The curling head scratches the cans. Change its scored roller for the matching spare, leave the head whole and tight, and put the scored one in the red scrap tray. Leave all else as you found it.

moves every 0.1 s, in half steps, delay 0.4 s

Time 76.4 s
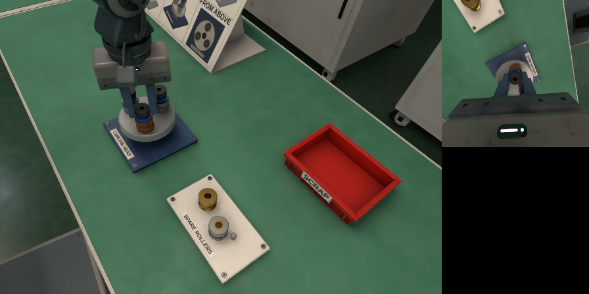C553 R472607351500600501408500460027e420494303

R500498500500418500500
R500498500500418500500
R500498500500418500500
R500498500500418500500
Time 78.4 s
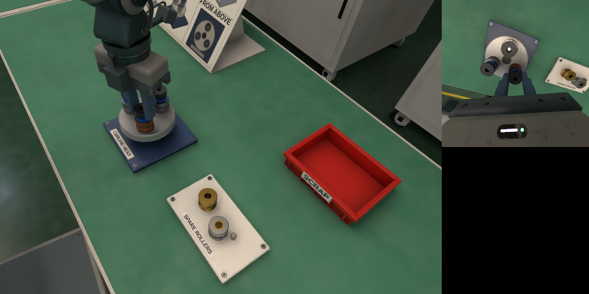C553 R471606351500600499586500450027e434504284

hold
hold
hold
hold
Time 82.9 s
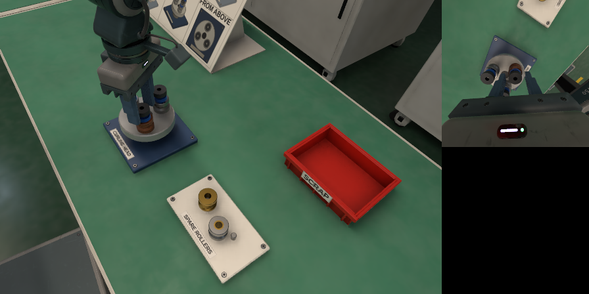C553 R471607351499600501454500411042e424496297

R500500500500562500500
R500498500500564500500
R498500500500564500500
R500500500500564500500
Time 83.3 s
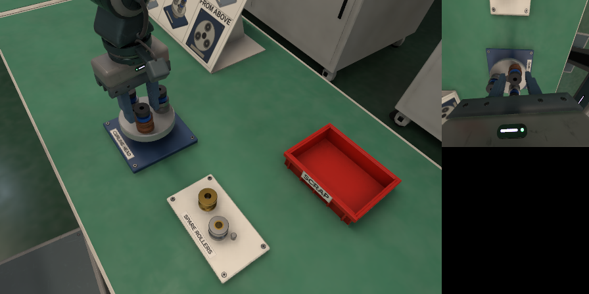C553 R472607351500600500419500441042e422495301

R500500500500564500500
R500500500500562500500
R500500500500562500500
R500500498500564500500
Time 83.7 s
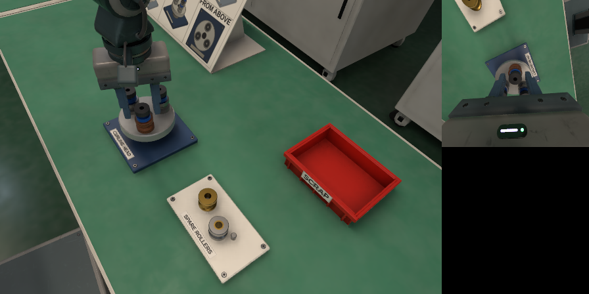C553 R471606350500600500401500484042e420494304

R500500500500564500500
R500500500500550500500
hold
R502500498500506500500
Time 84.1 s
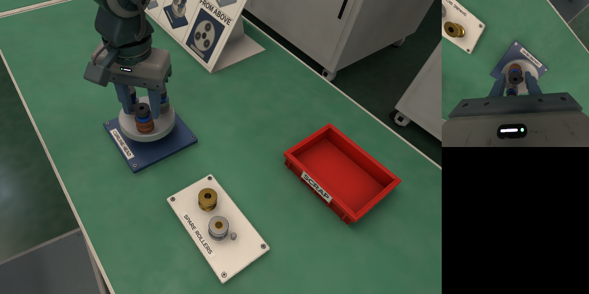C553 R471606350500600500405500530042e418493306

R500500500
hold
hold
hold
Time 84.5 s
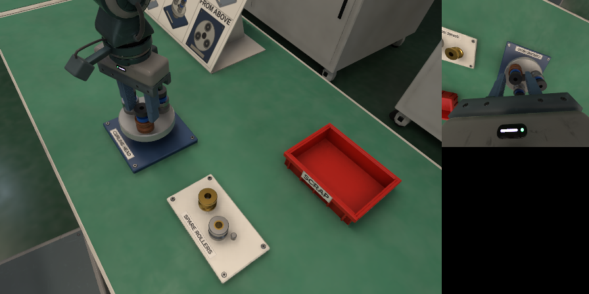C553 R471606350500600500414500551042e418493308

hold
R500500500500500500495
hold
R500500500500500500495
hold
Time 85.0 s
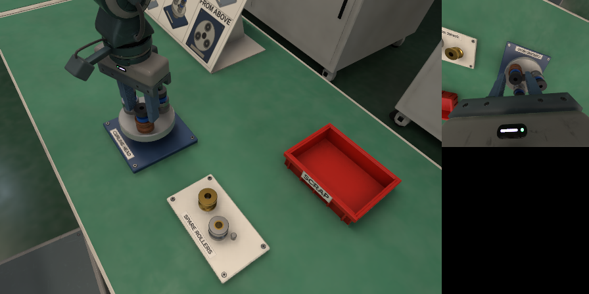C553 R471606350500600500414500550042e417493308

R500500500500500500495
hold
R500500500500500500495
hold
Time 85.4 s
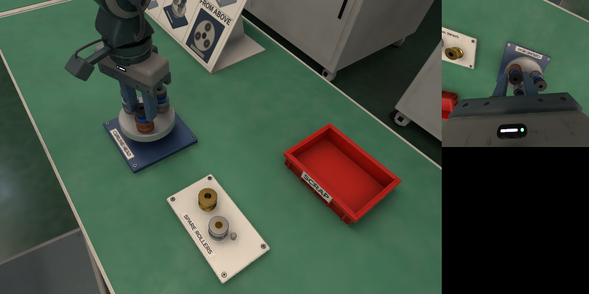C553 R471606350500600500414500550032e418493308

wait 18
R500500500500482500500
R500500500500452500500
R500500500500428500500
R500498500500420500500
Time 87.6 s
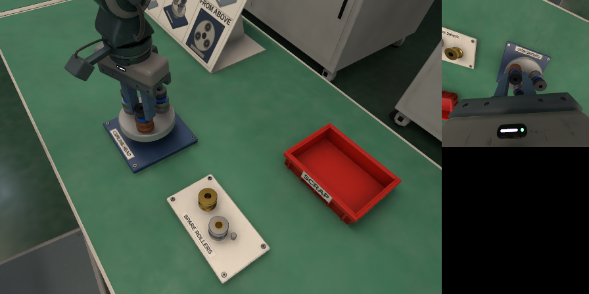C553 R471606350500600500414500550027e418493308

R500498500500420500500
R500498500500422500500
R500500500500420500500
R500500500500420500500
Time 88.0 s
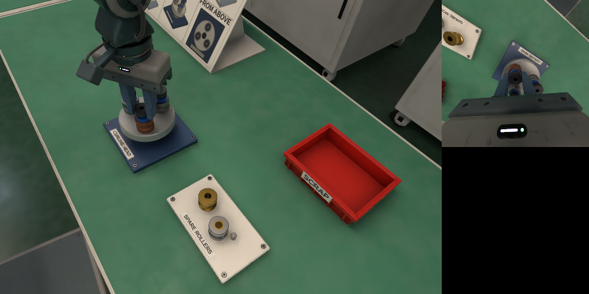C553 R471606350500600500401500515027e419494306

R500500500500420500500
R500500500500420500500
R500500500500420500500
R500500500500420500500
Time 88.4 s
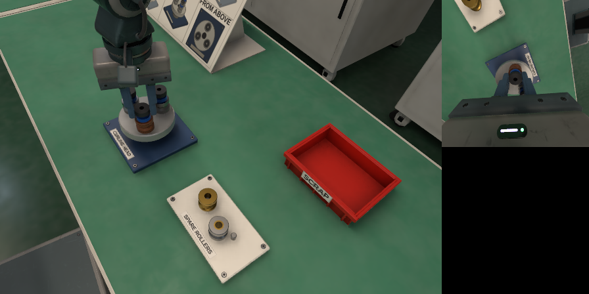C553 R472606350500600500409500459027e421494303

R500500500500422500500
R500500500500422500500
R500500500500420500500
R500500500500420500500
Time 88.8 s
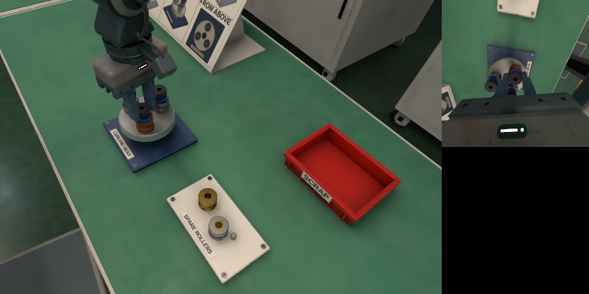C553 R472606351500600500447500415027e423495299

R500500500500420500500
R500500500500420500500
R500500500500438500500
R500500500500468500500
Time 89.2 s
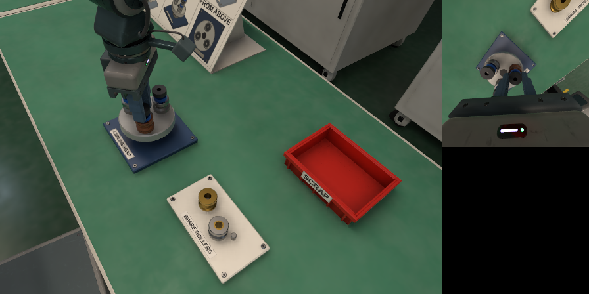C553 R472606351500600500502500400027e426497295

hold
hold
hold
hold
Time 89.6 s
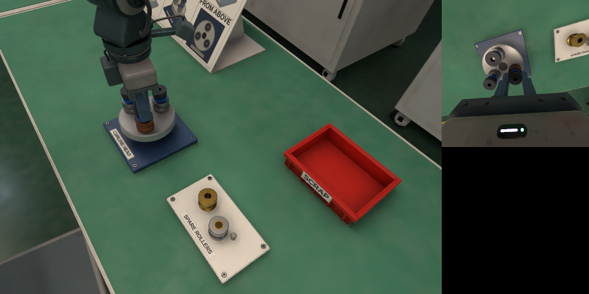C553 R472606351500600500549500413027e429499291

R500498500
hold
R500496500
R500500500
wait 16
R500500500500500500515
hold
hold
hold
hold
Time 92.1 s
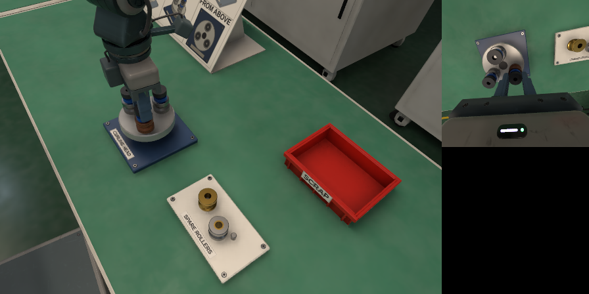C553 R472606351500600500550500413027e429499291

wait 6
R500500500500500500495
hold
R500500500500500500495
hold
R500500500500500500495
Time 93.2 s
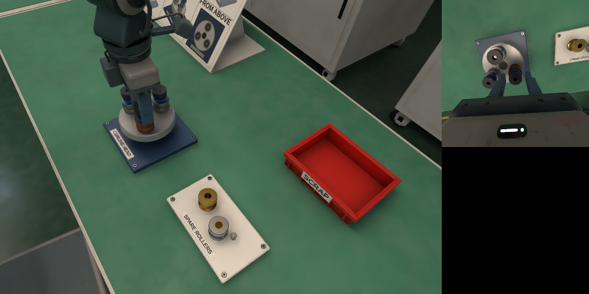C553 R472606351500600500550500413041e429499291

hold
R500500500500500500495
hold
hold
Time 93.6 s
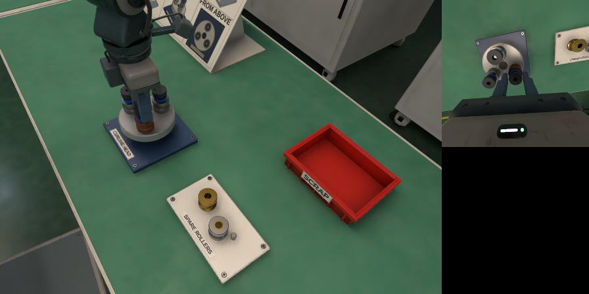C553 R472606351500600500550500413027e429499291

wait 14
R500500500500492500500
R500500500500480500500
R500500500500472500500
R500500500500468500500
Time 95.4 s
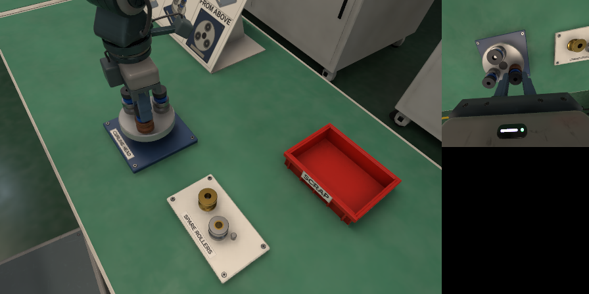C553 R472606351500600500550500413027e429499291

R500500500500468500500
R500500500500468500500
R500500500500468500500
R500500500500468500500
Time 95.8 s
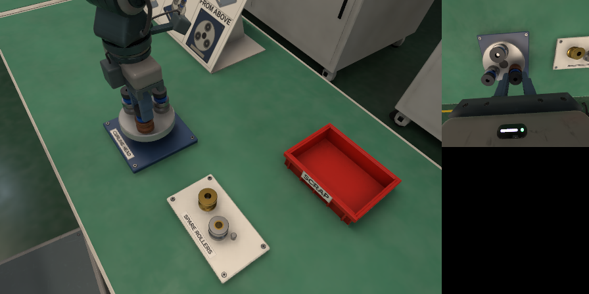C553 R471606351500600500565500424027e430500289

R500500500500468500500
R500500500500476500500
R500500500500488500500
hold
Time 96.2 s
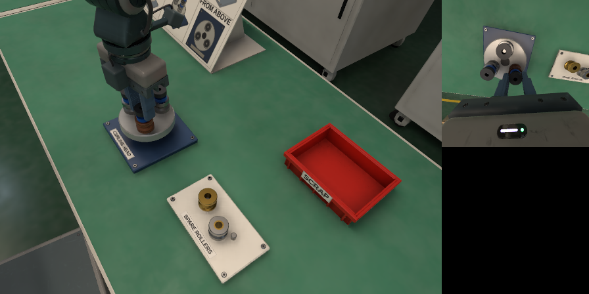C553 R471606351500600500581500441027e432501287

hold
R500500500500500500515
hold
hold
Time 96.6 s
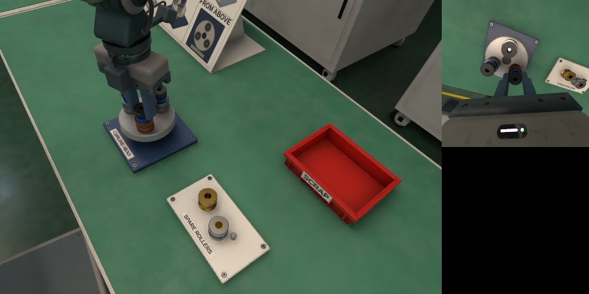C553 R471606351500600500587500450027e435504284

hold
hold
hold
hold
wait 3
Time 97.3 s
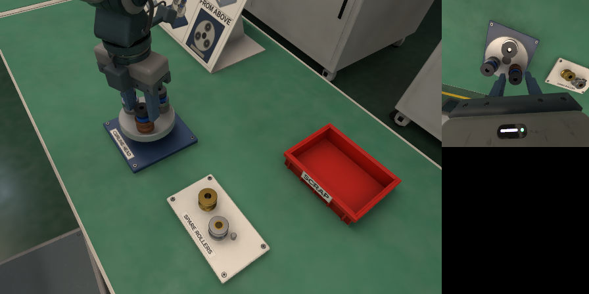C553 R471606351500600500587500450042e435504284

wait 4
R500500500500514500500
R500500500500538500500
R500500500500556500500
R500498500500564500500
R500498500500564500500
R500500500500564498500
R500500500500564498500
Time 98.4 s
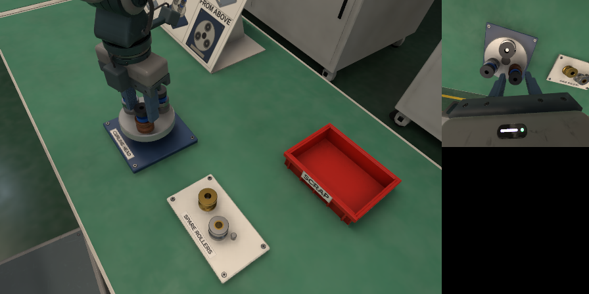C553 R471606351500600500577500436042e433502286

R500500500500564500500
R500500500500562500500
R500500500500562500500
R500500500500564500500
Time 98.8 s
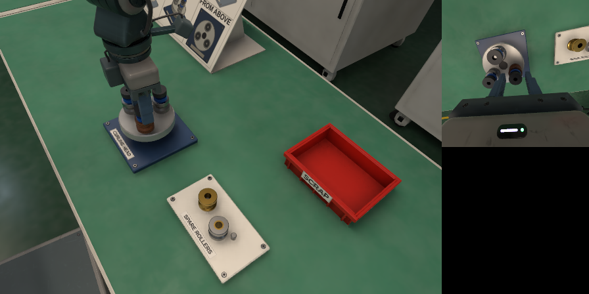C553 R472606351500600500539500408042e429499291

R502500500500564500500
R500500500502562500500
R500498500502562500500
R500498498500564500500
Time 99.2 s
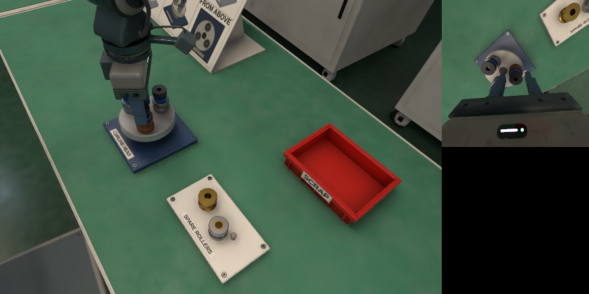C553 R472606351500600500494500400042e426497295

R500500500500564500500
R498500500500564500500
R498500500500562500500
R500500500500562500500
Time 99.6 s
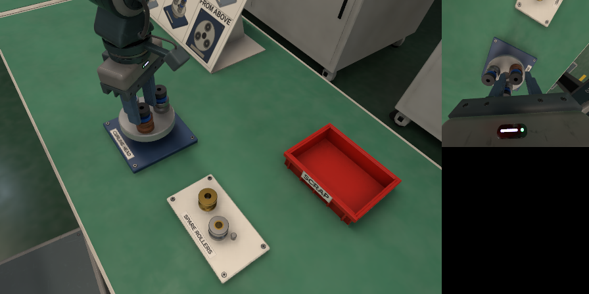C553 R472606351500600501450501414042e423495299

R500500500500564500500
R500500498500564500500
R500500500500564500500
R500500500500562500500
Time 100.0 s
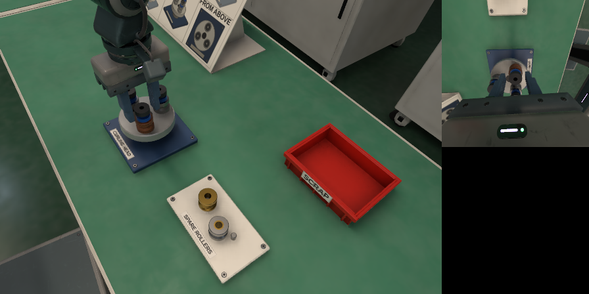C553 R472606351500600501416501445042e421494302

R500500500500562500500
R500500500500564500500
R500500502500564500500
R500500502500564500500
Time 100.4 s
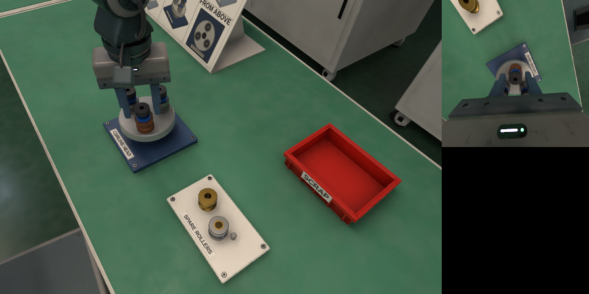C553 R472606351501600501401501489042e419494305

R500498500500550500500
R500498498500524500500
hold
hold
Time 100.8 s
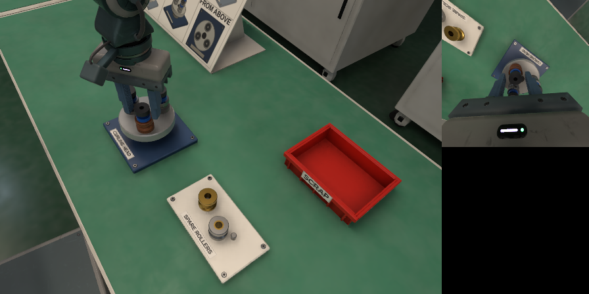C553 R471606351501600500406501535042e418493308

R502500500
hold
hold
hold
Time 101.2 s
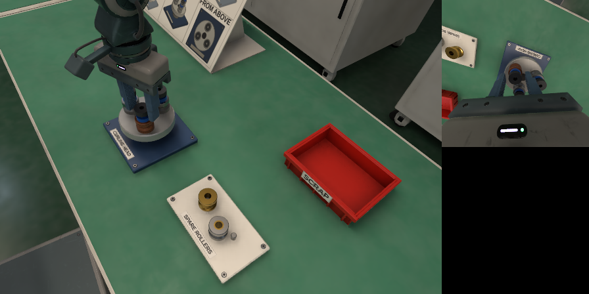C553 R471606350501600500413501550042e417493308

R500500500500500500495
hold
R500500500500500500495
hold
R500500500500500500495
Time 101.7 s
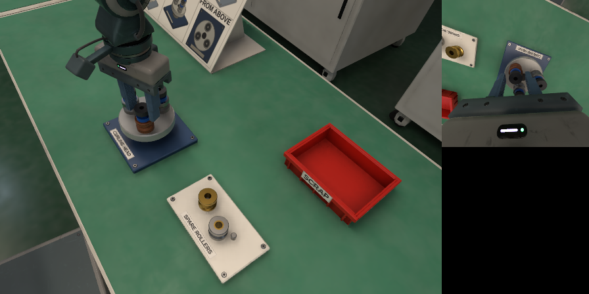C553 R472606351501600500413501549038e417493308

hold
R500500500500500500495
hold
hold
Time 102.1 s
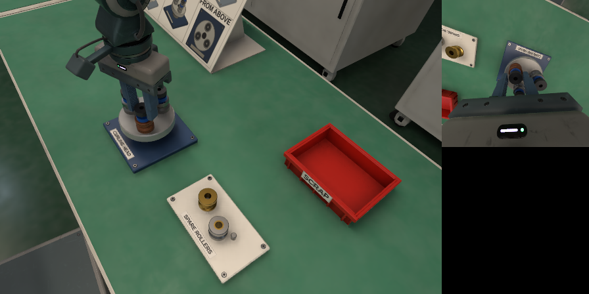C553 R471606351501600500413501549028e417493308

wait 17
R500500500500482500500
R500500500500452500500
R500500498500428500500
R500500498500418500500
R500500498500418500500
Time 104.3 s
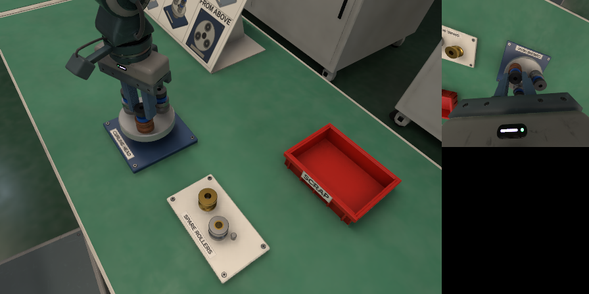C553 R471606351501600500413501549027e417493308

R500500500500418500500
R500500500498418500500
R500500498500418500500
R500500498500418500500
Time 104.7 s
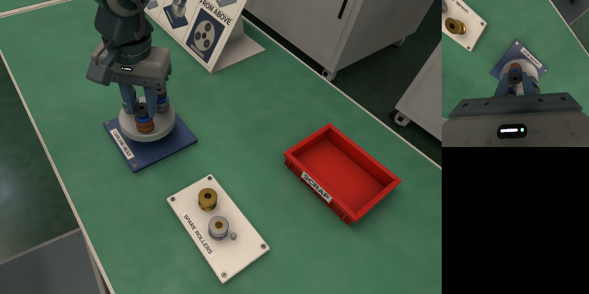C553 R471606351500600501400501492027e419494305

R500500498500418500500
R500500498500418500500
R500500500500418500500
R500500500498418500500
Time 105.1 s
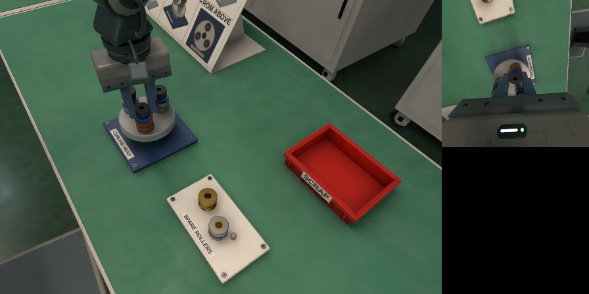C553 R471606351500600501418501443027e421494302

R500500500498418500500
R500500500500418500500
R500500498500418500500
R500500498500418500500
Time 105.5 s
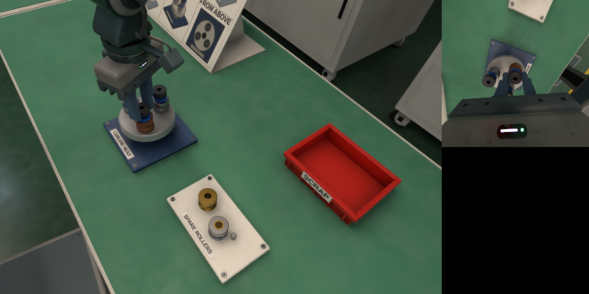C553 R471606351500600500464500407027e423495298

R500500498500418500500
R500500498500422500500
R500500500500428500500
R500500500500432500500
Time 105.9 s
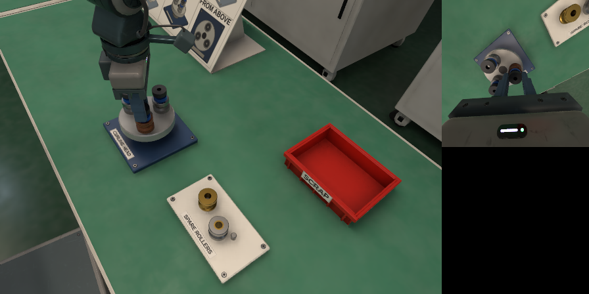C553 R471606351500600500523500403027e426497293

R500502500498434502500
R500500500498454500500
hold
R500500500
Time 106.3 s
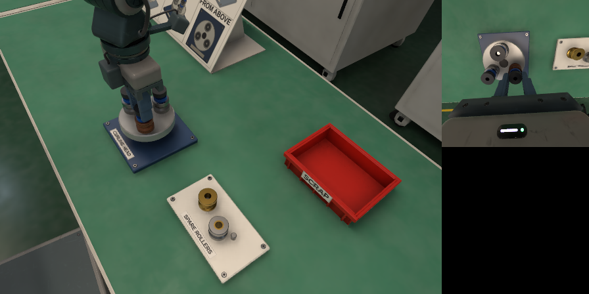C553 R471606351500600500571500429027e430500288

hold
R500500500500500500500
hold
R500498500
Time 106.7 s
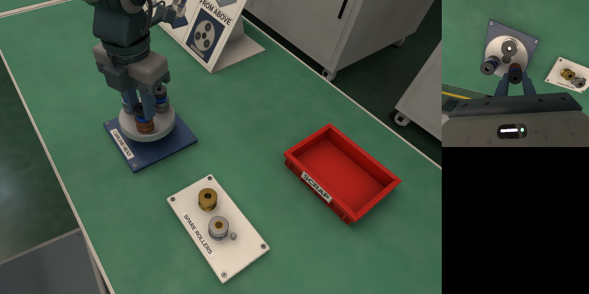C553 R471606351500600499587499450027e434504284

Re508506491
R500500500e500500500
hold
hold
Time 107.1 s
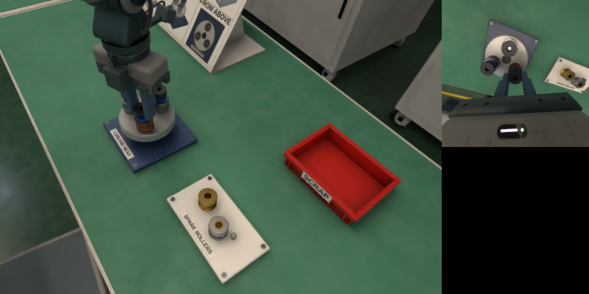C553 R471606351500600499587499450027e434504283

hold
hold
hold
hold
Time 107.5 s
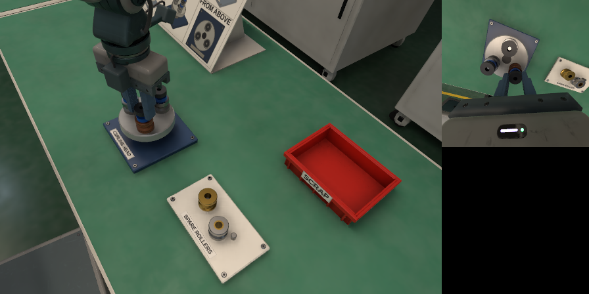C553 R471606351500600499587499450027e434504283

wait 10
R500500500500500500515
hold
hold
hold
hold
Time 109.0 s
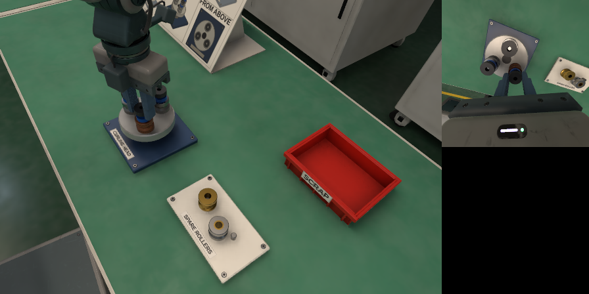C553 R471606351500600499587500450029e434504283

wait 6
R500500500500506500500
R500500500500528500500
R500500500500550500500
R500500500500562500500
R500500502500564500500
R502498502500564500500
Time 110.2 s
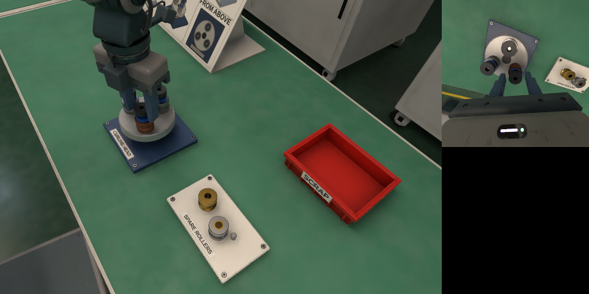C553 R471606351500600499585500447042e434503284

R502498500500564498500
R500500500500564498500
R498500500500562500500
R500500500502562500500
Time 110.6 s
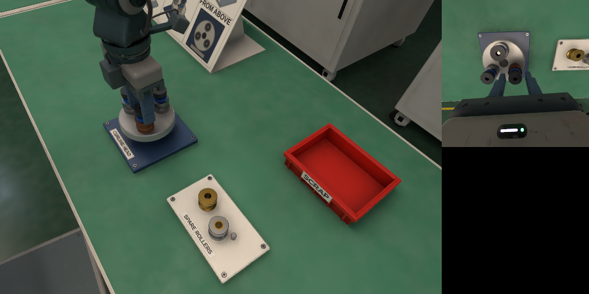C553 R471606351499600499554500416042e430500289

R500500498500564500500
R500500498500564500500
R500500502500564500500
R500500500500564500500
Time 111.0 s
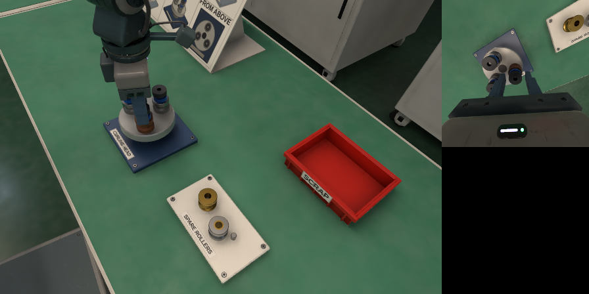C553 R472606351500600500511500401042e427498293

R500498500500562500500
R500498500500562500500
R500500500500564500500
R500500502500564500500
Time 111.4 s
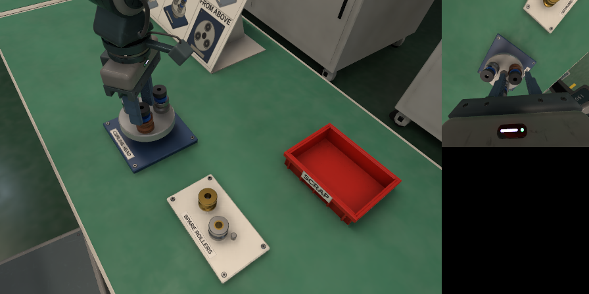C553 R472606351500600500464500407042e424496297

R500500502500562500500
R500500500500562498500
R500500498500564498500
R498500498500564500500
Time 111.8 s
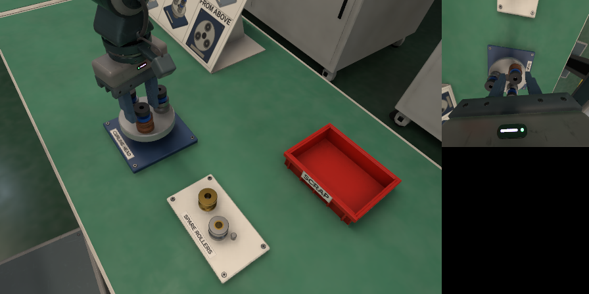C553 R472606351500600500426500433042e422495301

R500500500500564500500
R500500500500562500500
R500500500502562500500
R500500500502564500500
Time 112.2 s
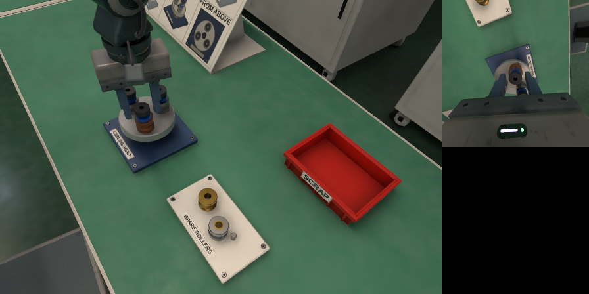C553 R472606350501600500404501473042e419494304

R500500500500564500500
R500498502500558500500
R500498500500534500500
R502500498500512500500
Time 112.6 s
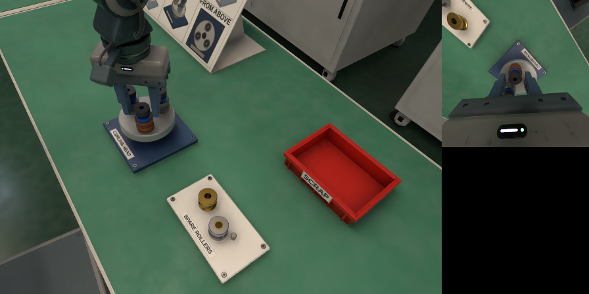C553 R471606350501600501402501519042e418493306

hold
hold
hold
hold
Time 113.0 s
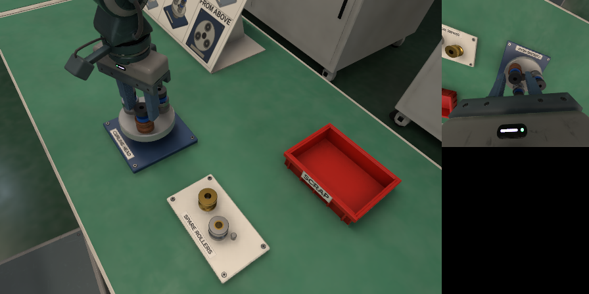C553 R471606350501600500413501550042e417493308

hold
R498500500500500500495
hold
R500500500500500500495
hold
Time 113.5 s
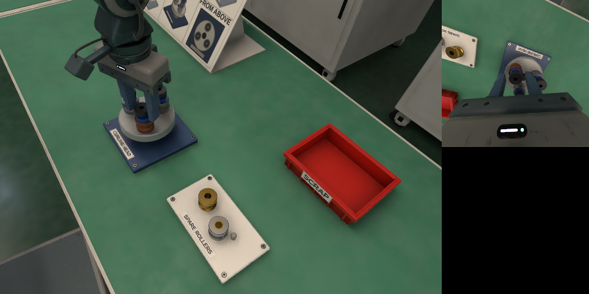C553 R471606350501600500413501550042e417493308

R500500500500500500495
hold
R500500500500500500495
hold
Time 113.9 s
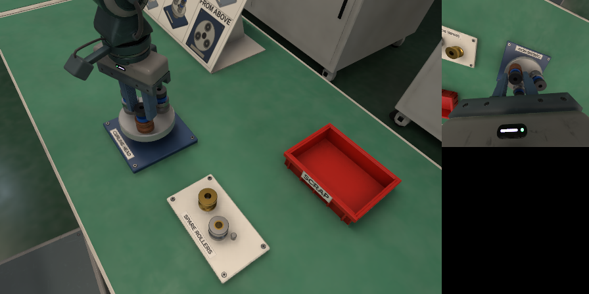C553 R471606350501600500413501550032e417493308

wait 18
R500500500500492500500
R500500500500464500500
R500500500500434500500
R500500500500420500500
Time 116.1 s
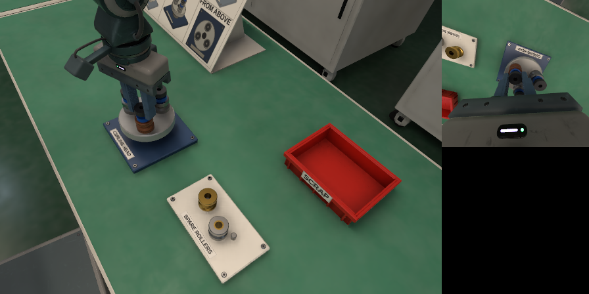C553 R471606350501600500413501550027e417493308

R500500500498418500500
R500500500498418500500
R500500500500418500500
R500500500500418500500
